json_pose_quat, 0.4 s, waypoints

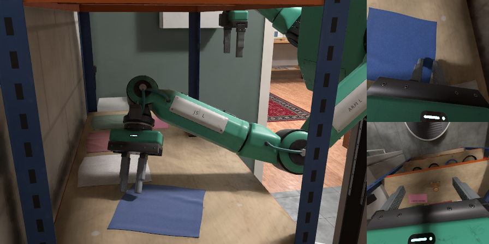R 418 -70 262, 0 0 -100, 0 100 0, 110. L 762 309 22, 18 51 -84, 94 -33 0, 22. Camera 767 940 367, -18 -94 -31, -98 18 0
{"right": {"position": [0.418, -0.070, 0.262], "rotation": [0.001, 0.000, -1.000, 0.000], "gripper": 0.110}, "left": {"position": [0.762, 0.309, 0.022], "rotation": [0.160, -0.783, -0.555, -0.230], "gripper": 0.022}}

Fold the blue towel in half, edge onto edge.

{"right": {"rotation": [0.000, 0.000, -1.000, 0.000]}, "left": {"position": [0.762, 0.310, 0.017]}}
